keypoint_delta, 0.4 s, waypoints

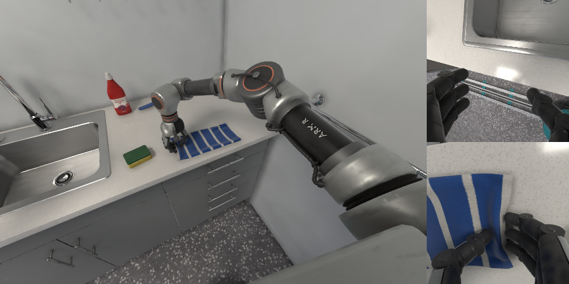R -157 528 508, 3 100 1, -91 3 -41, 16, tips 0 -17 145, 23 17 146, 0 17 146, -23 17 146. L -623 368 172, -45 89 -6, 77 42 48, 80, tips 0 50 145, 23 -48 146, 0 -48 147, -23 -48 146. Base. Camera 680, 0 71 71, 100 0 0

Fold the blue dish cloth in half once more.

R506504503490500495513500505t500507500i500493500m500494500r500494500 L500500501503502502496498497t500500500i500500500m500500500r500500500 B500500500
